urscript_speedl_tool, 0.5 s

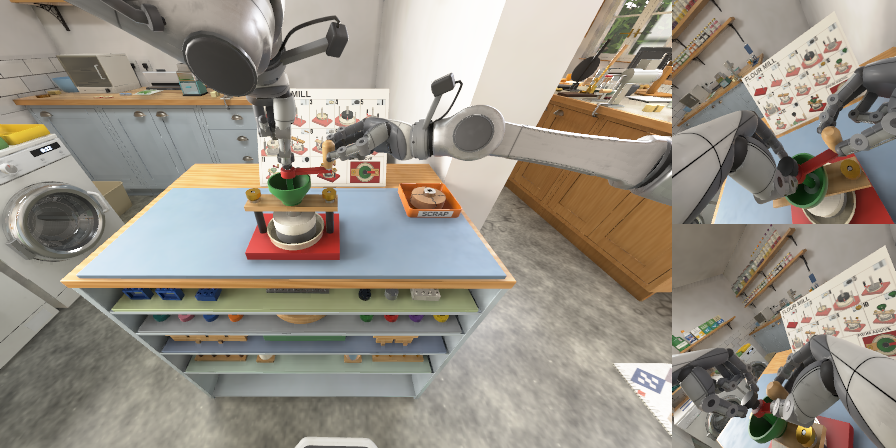R -8 162 415, -92 32 -21, -22 0 98, 17, tips 15 31 134, 26 63 135, 6 64 135, -12 46 60. L -92 160 395, 0 100 0, 25 0 -97, 14, tips 15 -30 134, 16 -73 135, 7 -47 75, -11 -44 66. Camera 382, 0 63 77, 100 0 0

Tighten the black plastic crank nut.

speedl(in_tool([0.000, 0.000, -0.001, 0.00, 0.00, 0.00]), a=5) # right
rq_move(251) # right
set_thumb([-0.001, 0.000, 0.000]) # right
set_index([0.000, 0.000, 0.000]) # right
set_middle([0.000, 0.000, 0.000]) # right
set_ring([0.000, 0.000, 0.000]) # right
speedl(in_tool([0.001, 0.000, 0.001, 0.00, 0.00, 0.31]), a=5) # left
rq_move(255) # left
set_thumb([-0.002, 0.001, -0.002]) # left
set_index([0.000, 0.000, 0.000]) # left
set_middle([0.000, 0.000, -0.010]) # left
set_ring([0.000, -0.002, -0.008]) # left
